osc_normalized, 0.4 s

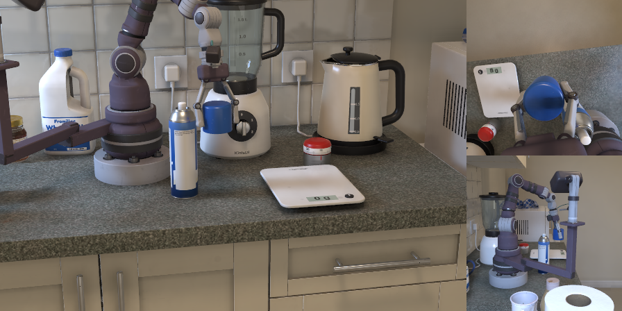R 271 -56 179, 20 -14 -97, -59 -81 -1, 56. Camera 1094 -1198 571, -54 78 -31, 82 57 -1

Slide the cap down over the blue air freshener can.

[-0.125, 0.020, 0.245, -0.001, 0.005, 0.370, -0.02]
